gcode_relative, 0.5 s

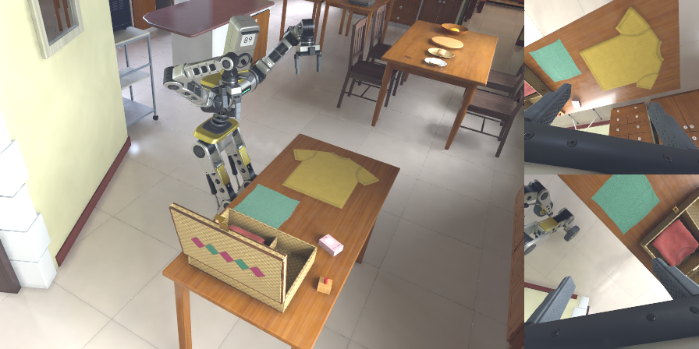R 283 -411 479, 7 0 -100, 85 -52 6, 110. L 404 98 522, 25 -18 -95, 57 82 0, 110. Base. Camera 1081 -1698 1287, -35 72 -60, 87 49 8

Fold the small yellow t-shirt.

T1 G91 G1 X3.4 Y-34.6 Z-64.5 A11.8 B0.9 C-28.8 S110.0
